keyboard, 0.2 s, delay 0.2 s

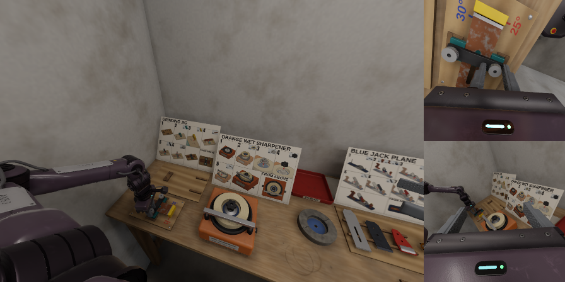R 378 256 175, -67 19 72, 74 24 62, 110. L -283 678 387, 0 100 0, -1 0 -100, 31. Base. Camera 723, 0 58 81, 100 0 0

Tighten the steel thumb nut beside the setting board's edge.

L> q24
